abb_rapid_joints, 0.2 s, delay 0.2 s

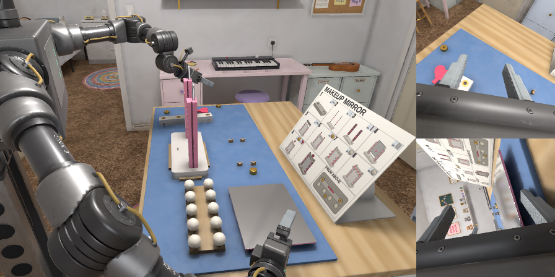R joints 44 65 -95 49 52 48 12, 567 -571 877, 78 61 -14, -11 -9 -99, 110. L joints 93 22 -96 102 -82 -58 -3, 675 176 1014, 85 13 -50, 14 -99 -1, 60. Torso joints 712. Base. Camera 225 -925 1386, 34 81 -48, 92 -38 0
T_ROB_R: MoveAbsJ [43.6,65.3,-94.6,48.9,51.7,48.1,11.6], vmax, fine, tool0;
T_ROB_R: g_MoveTo 109.6;
T_ROB_L: MoveAbsJ [92.8,22.2,-96.3,102.3,-81.7,-57.8,-3.4], vmax, fine, tool0;
T_ROB_L: g_MoveTo 59.8;
Set_torso [711.8];
Set_base [0.0,0.0,0.0];

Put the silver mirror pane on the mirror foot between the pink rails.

T_ROB_R: MoveAbsJ [43.8,64.7,-94.6,48.2,51.2,48.0,11.4], vmax, fine, tool0;
T_ROB_L: MoveAbsJ [92.8,22.2,-96.3,102.2,-81.6,-57.8,-3.6], vmax, fine, tool0;
